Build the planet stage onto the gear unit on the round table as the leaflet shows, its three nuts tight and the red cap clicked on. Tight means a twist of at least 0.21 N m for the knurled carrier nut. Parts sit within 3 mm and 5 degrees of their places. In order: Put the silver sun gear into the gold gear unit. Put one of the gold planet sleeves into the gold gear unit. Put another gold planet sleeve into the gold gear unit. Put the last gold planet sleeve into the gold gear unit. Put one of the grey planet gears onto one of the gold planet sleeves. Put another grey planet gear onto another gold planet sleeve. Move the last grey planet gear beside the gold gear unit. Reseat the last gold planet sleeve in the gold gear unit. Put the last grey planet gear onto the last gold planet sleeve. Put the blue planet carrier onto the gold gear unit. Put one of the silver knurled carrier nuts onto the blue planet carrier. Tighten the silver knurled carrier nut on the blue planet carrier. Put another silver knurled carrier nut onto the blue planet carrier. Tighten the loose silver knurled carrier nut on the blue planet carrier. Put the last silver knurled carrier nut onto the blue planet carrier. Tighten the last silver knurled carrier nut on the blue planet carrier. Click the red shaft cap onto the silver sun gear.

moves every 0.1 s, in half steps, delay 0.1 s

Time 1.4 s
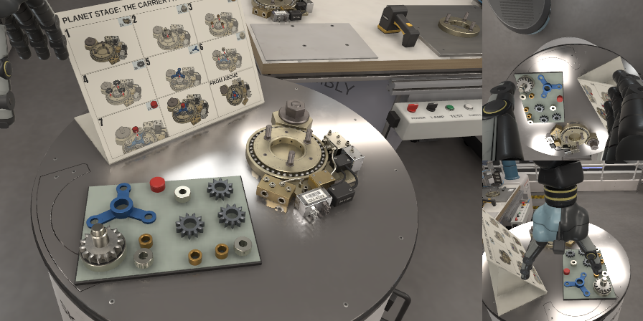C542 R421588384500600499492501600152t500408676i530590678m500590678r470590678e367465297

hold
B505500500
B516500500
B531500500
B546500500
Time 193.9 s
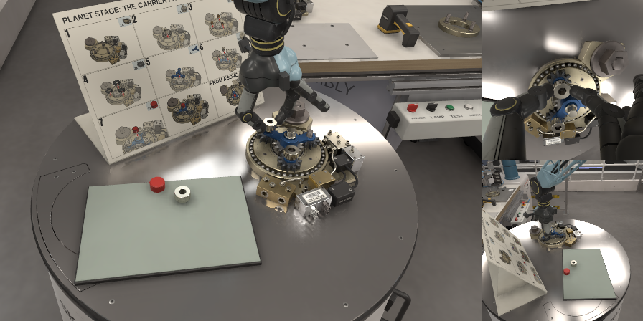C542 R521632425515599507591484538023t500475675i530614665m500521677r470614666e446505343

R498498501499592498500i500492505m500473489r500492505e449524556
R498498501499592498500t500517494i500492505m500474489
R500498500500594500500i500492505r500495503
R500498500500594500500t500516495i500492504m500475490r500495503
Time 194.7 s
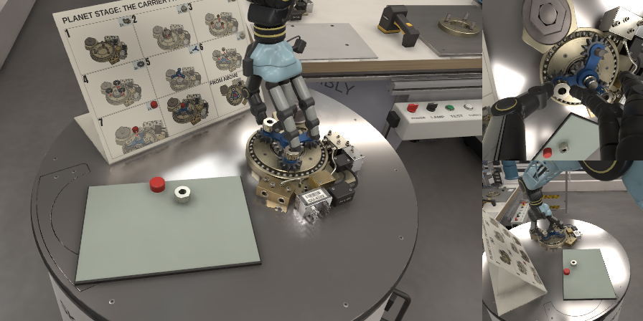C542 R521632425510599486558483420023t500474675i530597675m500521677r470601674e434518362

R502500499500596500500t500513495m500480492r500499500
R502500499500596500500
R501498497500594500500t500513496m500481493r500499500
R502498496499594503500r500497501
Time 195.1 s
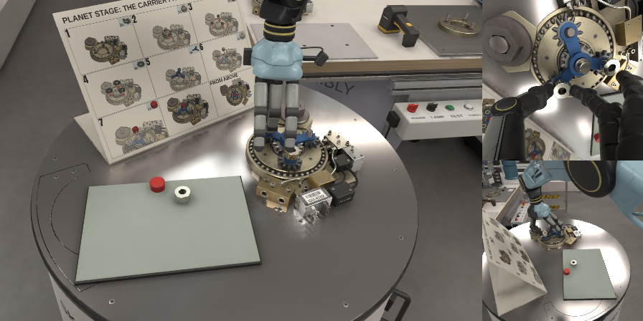C542 R521632426499599483494483402023t500474675i530595677m500521677r470600674e436526367

R502498496499596503500m500481492r500496502
R501500497501580502500r500496502
R501498497500544500500
Rm500482493
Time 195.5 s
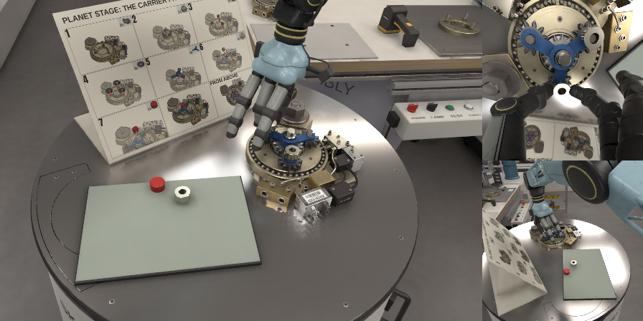C542 R521632425489599487440483422024t500474676i530595677m500520677r470596676e439531368

hold
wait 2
Rt500510497m500486495
R501496497500498500500t500504499m500495498
R501494497500492500500t500499500m500501500
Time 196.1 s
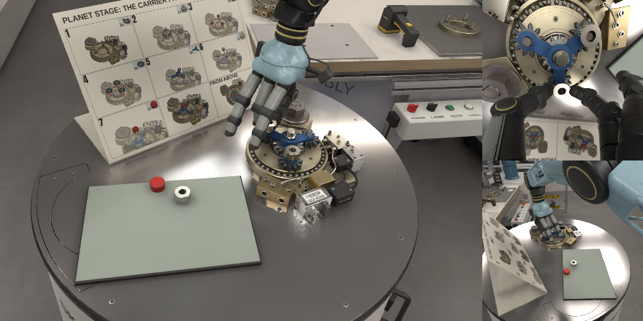C542 R521632425489598486438483423024t500474676i530595677m500521677r470595676e439531367

R499492498500480500500
R499492498500450500500t500499500
R497496499500422500500m500501500
R497500499499406498500t500498500m500502500
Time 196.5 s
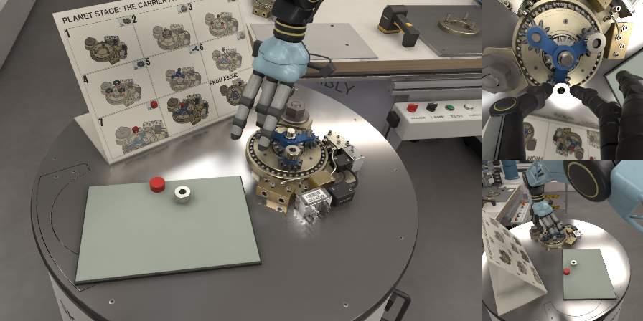C542 R521631425493599485459483411028t500471676i530595677m500522678r470595676e439529367

R496500498499404498500t500497500m500503500e476474497
R496498498499402498500t500497499
R496500498499402498500t500499500i500506497m500503500r500505497
R497500499499404498500i500510495r500510495
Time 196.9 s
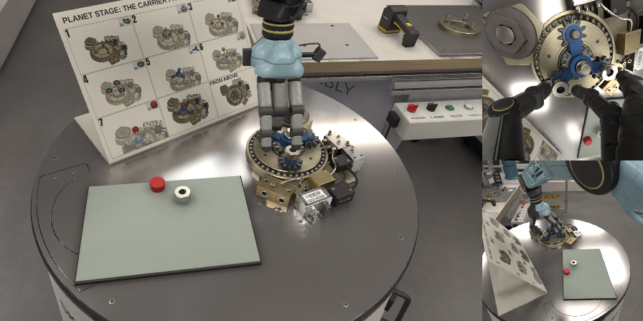C542 R521631425504598483525483405033t500469676i530595677m500525678r470595676e435524366

R499500498500404500500t500501500i500517491m500502500r500517490
R499498498500404500500i500518489r500516490
R501498497502404499500i500515490m500501500r500516489
R498498497502404499500i500510492r500513490
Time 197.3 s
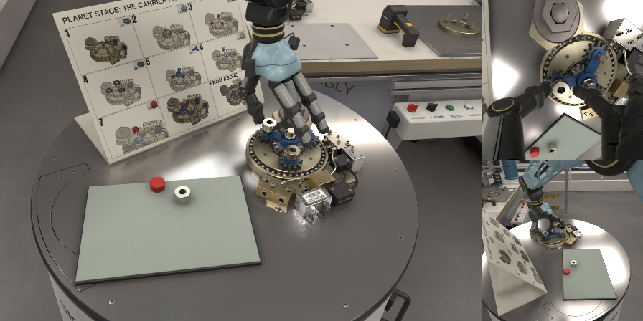C542 R521631425514599490580483442035t500469676i530613666m500527678r470612666e434516361

R499498498499404498500i500508493r500509493
R501498497499406498500i500506495r500505496
R499500498500408500500
R501498497500410500500i500502498r500501499
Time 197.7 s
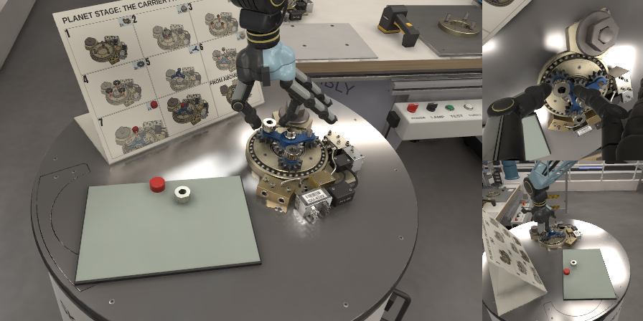C542 R521631425518598500598482506035t500469676i530624658m500528678r470624657e438508352

R501498497500412500500
R502498499501414502500
R501500497501414502500r500502498
R502502496501412502500
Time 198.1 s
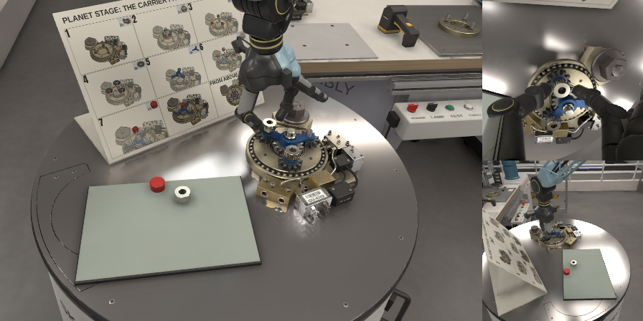C542 R520631425514599510576483563035t500469676i530624657m500528678r470623659e446504342

R503504498500412500500
R503506498500426500500
R502506499501458502500
hold
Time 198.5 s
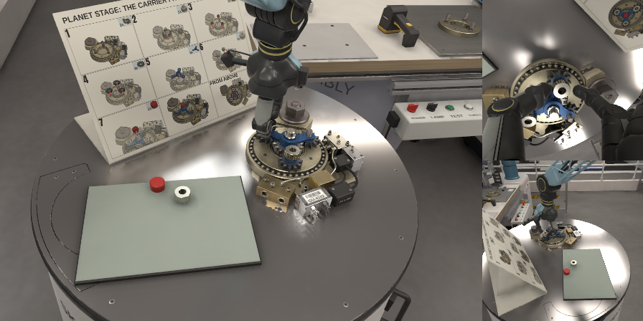C542 R521632425506598516531483594035t500469676i530624657m500528678r470623659e457505333

hold
hold
R502498499500504500500t500503500m500498500r500502498
R503498501500508500500t500505500m500496500
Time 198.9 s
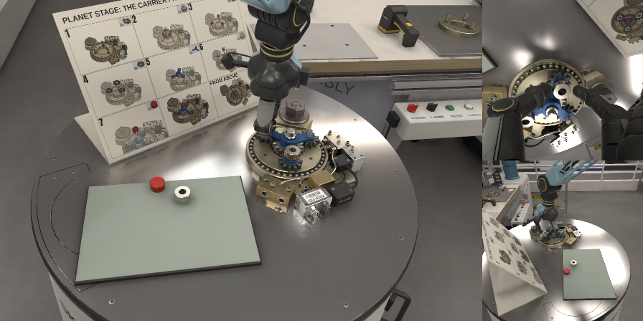C542 R520632425505598517529483594035t500469676i530624657m500528678r470623659e459505331

R501498502500512500500t500505500m500496500
R498500501500520500500t500501500m500496500
R497500499500546500500t500506498i500498502m500492497r500501499
R497500499500572500500t500513495i500493506m500480492r500498501
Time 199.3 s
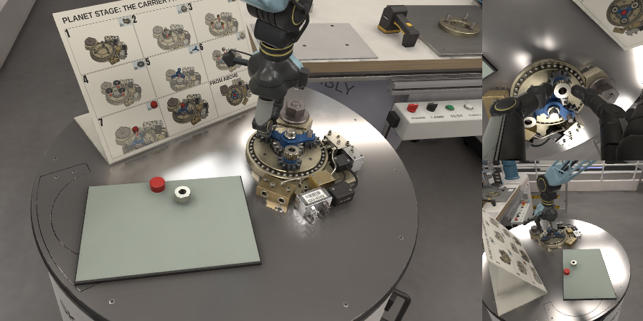C542 R521632425507598516540483590028t500472676i530624657m500524678r470622659e457505333

R497498502500584500500t500521492i500493506m500469486r500495504
R498498501500586500500t500521492i500492506m500468486r500493506
R500498500500588500500t500522492i500492506m500468485r500494504
R500498500500592500500t500521492i500492506m500469486r500496503
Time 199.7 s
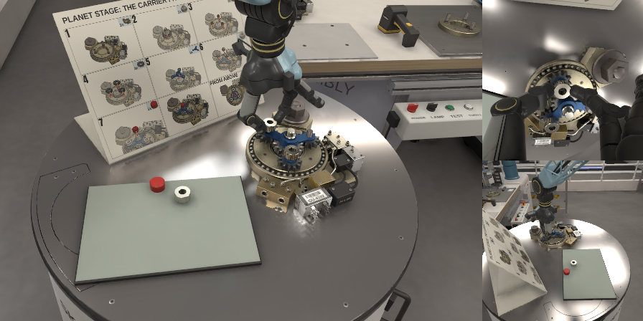C542 R521632425514599509584483552023t500475675i530616664m500521677r470613666e448504341

R500498500500592500500i500492505m500470487r500496503
R500498500499592498500t500519493i500492505m500471487r500494504
R500498500499592498500i500492505m500472488r500497502
R500498500499594498500t500518493i500492505
